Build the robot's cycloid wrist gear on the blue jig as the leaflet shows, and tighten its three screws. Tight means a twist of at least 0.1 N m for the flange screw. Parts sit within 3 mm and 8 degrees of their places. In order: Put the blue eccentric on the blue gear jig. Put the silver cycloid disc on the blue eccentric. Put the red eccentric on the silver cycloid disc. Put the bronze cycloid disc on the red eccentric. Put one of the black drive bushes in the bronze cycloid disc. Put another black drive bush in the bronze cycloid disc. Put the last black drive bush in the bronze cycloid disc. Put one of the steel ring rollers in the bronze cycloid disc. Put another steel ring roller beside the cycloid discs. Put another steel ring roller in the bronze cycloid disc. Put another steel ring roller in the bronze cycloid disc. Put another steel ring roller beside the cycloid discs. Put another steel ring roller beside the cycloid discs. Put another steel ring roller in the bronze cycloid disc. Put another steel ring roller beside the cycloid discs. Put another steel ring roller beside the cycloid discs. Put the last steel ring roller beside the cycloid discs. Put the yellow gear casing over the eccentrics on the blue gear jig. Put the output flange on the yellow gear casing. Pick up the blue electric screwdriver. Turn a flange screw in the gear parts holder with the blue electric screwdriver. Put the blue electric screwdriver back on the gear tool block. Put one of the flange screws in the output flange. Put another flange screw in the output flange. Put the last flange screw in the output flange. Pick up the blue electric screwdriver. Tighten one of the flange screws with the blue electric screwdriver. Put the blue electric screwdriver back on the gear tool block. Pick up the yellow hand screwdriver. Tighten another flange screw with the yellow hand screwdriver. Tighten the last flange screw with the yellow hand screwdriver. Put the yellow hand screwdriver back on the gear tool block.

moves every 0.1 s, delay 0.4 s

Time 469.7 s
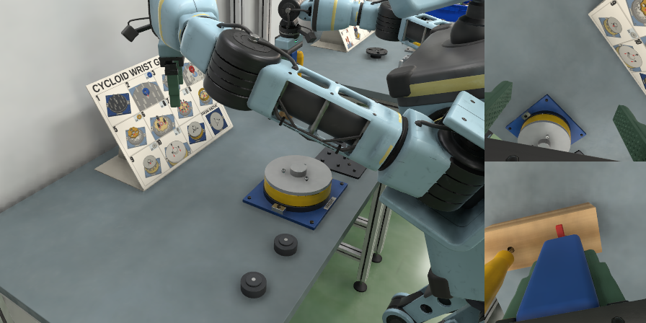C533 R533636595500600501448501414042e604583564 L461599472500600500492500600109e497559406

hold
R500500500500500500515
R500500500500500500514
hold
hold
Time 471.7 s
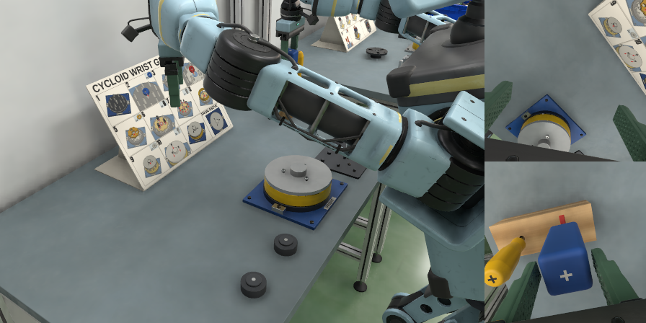C533 R534618595500600501448501414056e603574563 L461599472500600500492500600109e497559406

R505500508500518500500
R505501508500518500500
R505501508500518500500
R505501508500518500500
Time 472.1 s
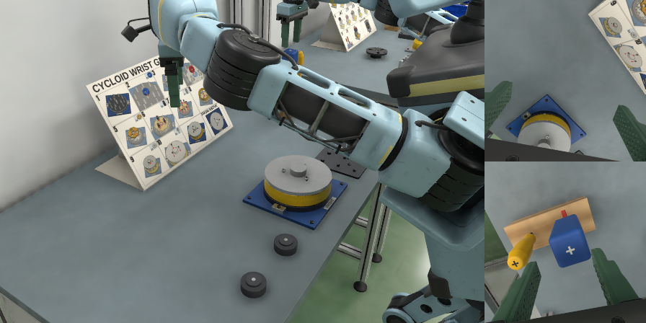C533 R535610597500600501433500425056e602572562 L461599472500600500492500600109e497559406

R504500507500518500500
R504500507500518500500
R504500507500518500500
R504500507500518500500
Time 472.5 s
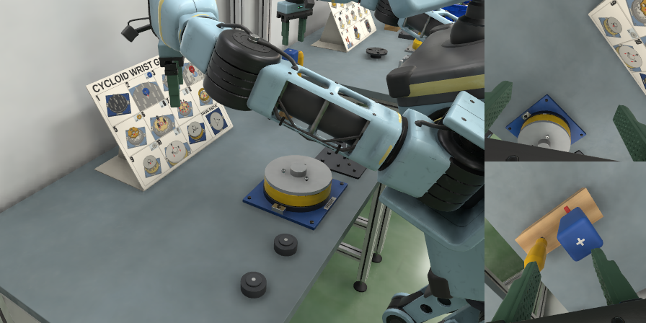C533 R537611601500600501416500446056e602572562 L461599472500600500492500600109e497559406

R504500507500517500500
R504500507500517500500
R505500507500518500500
R505500508500518500500
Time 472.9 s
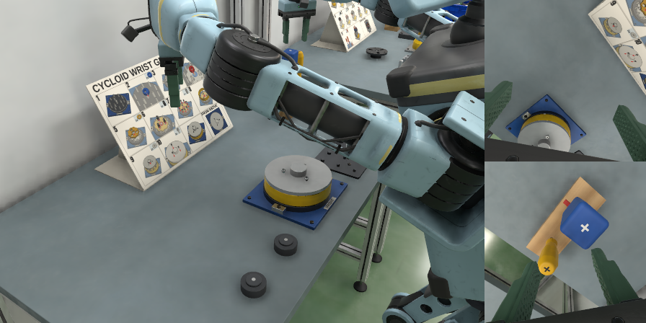C533 R539611604500600501404500471056e602572562 L461599472500600500492500600109e497559406

R505500508500518500500
R504500507500518500500
R505502507500518500500
R505504507500518500500
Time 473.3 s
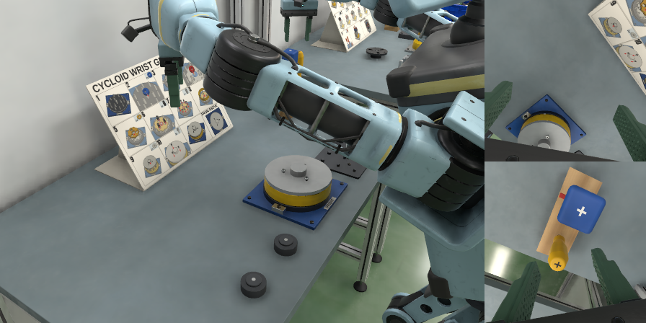C533 R541611607500600500400500498056e601572561 L461599472500600500492500600109e497559406

R505509507500518500500
R503514505500517500500
R502514504500515500500
R501511502500511500500
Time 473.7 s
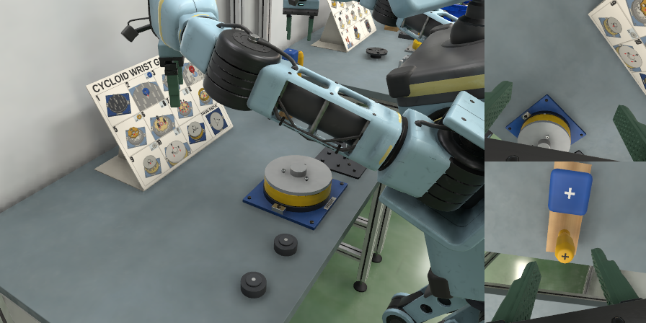C533 R543611610500600500403500525056e601572561 L461599472500600500492500600109e497559406

R500507501500507500500
hold
hold
R500504501500500499494
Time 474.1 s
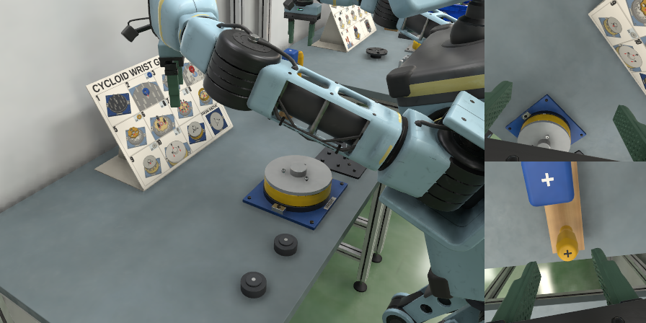C533 R545617612500600500412500547056e602575562 L461599472500600500492500600109e497559406

R499510501
R499517500501501498500
R501521500
R502523500
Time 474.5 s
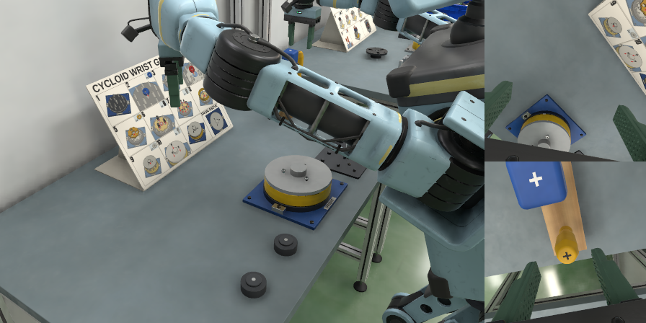C533 R545618613500600500414500551056e601575562 L461599472500600500492500600109e498559406

R501524500500500499500
R501524500
R500523500
R501520501
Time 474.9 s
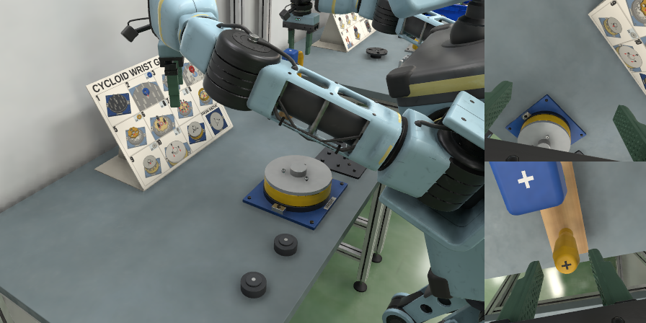C533 R545626613502600501415502552050e603579563 L461599472500600500492500600109e497559406

R501517501
R501513500
R501509500
R500506500
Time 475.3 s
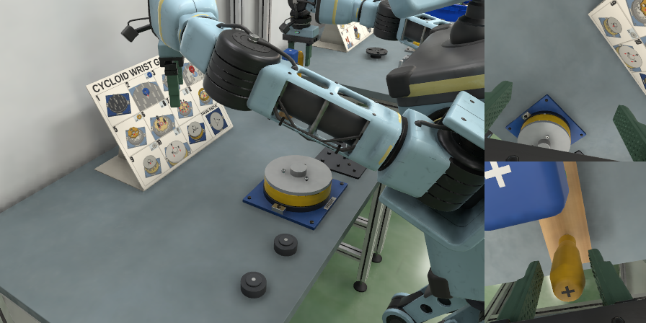C533 R545636613503600501415502552050e603584564 L461599472500600500492500600109e497559406

R499504500
hold
hold
hold
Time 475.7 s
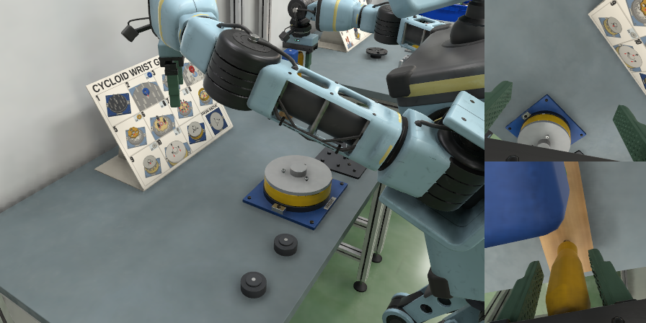C533 R545641613503600501415502552050e604586564 L461599472500600500492500600109e497559406

R500501500500500500460
R499501501500500500460
R499501501500500500460
R500500500500501500473
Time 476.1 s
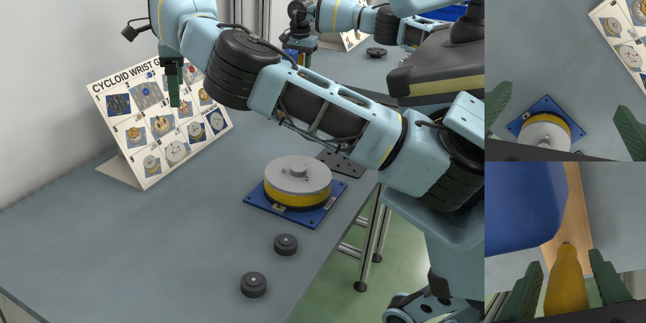C533 R545642613503600501415502552050e603587564 L461599472500600500492500600109e497559406

hold
R500500500500500500500
hold
hold
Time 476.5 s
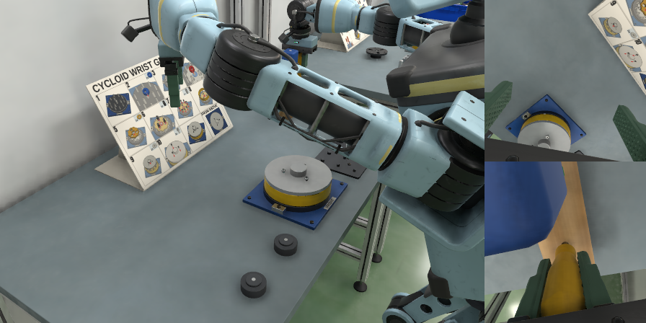C533 R545642613503600501415502552027e603587564 L461599472500600500492500600109e497559406

hold
R500495500
R500490500
R499482500
R498476500
R498471500
R499468500
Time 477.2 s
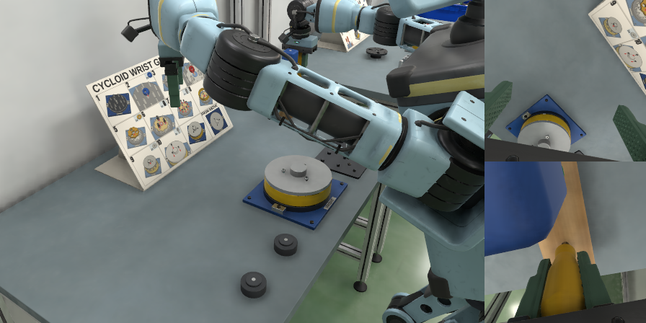C533 R545641613503600501415502552027e603586564 L461599472500600500492500600109e497559406

R499468500
R499470500
R503475497
R508481494500499500500
